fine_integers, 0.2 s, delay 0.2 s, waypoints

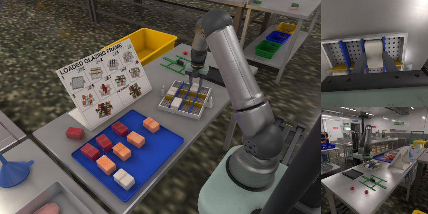R 477 -336 47, 0 0 -100, -96 -28 0, 41. Base. Camera -8 547 749, 48 -58 -65, -78 -63 -1
47721,-33643,4713,25177,-18783,-51,4093,0,0,0

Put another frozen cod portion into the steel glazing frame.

47781,-33721,4713,25263,-18657,15,4893,0,0,0
